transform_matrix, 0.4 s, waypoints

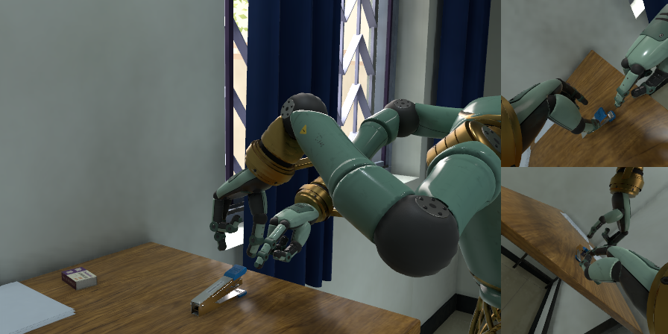R 319 255 11, 6 44 -90, 12 89 44, 0, tips 28 65 79, 24 93 102, 4 33 54. L 320 346 71, 0 8 -100, -100 -9 0, 22, tips 13 -15 104, 13 -63 106, 6 -36 63. Camera -118 864 291, 62 -77 -16, -78 -62 0
right matrix: -0.992 0.116 0.057 0.319 0.129 0.890 0.438 0.255 0.000 0.442 -0.897 0.011; gripper: 0.000; thumb: 0.028 0.065 0.079; index: 0.024 0.093 0.102; middle: 0.004 0.033 0.054
left matrix: 0.087 -0.996 -0.005 0.320 -0.993 -0.087 0.081 0.346 -0.081 -0.003 -0.997 0.071; gripper: 0.022; thumb: 0.013 -0.015 0.104; index: 0.013 -0.063 0.106; middle: 0.006 -0.036 0.063

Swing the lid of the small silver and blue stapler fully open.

right matrix: -1.000 -0.026 -0.010 0.327 -0.027 0.900 0.435 0.264 -0.002 0.435 -0.901 0.010; thumb: 0.028 0.066 0.079
left matrix: 0.381 -0.925 -0.001 0.320 -0.922 -0.380 0.081 0.346 -0.075 -0.030 -0.997 0.069; thumb: 0.013 -0.016 0.104; index: 0.013 -0.063 0.105
